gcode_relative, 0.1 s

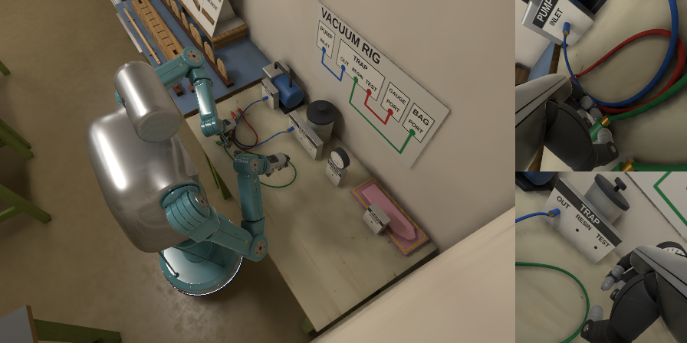R 432 -127 93, 12 0 -99, 99 2 12, 14, tips 17 26 106, 17 68 108, 6 43 74. L 360 185 -2, -13 16 -98, -88 -48 4, 4, tips 17 -33 107, 18 -62 108, 6 -43 74. Base. Camera 114 -662 1179, 20 46 -87, 87 -50 -6

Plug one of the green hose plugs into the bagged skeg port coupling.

T1 G91 G1 X0.0 Y0.0 Z0.0 A0.0 B0.0 C0.0 S13.9
T2 G91 G1 X-0.2 Y-0.3 Z0.5 A0.0 B0.0 C0.0 S3.2
T2 M100 (thumb) -0.1 3.1 -0.8
T2 M100 (index) -0.1 -3.0 -0.4
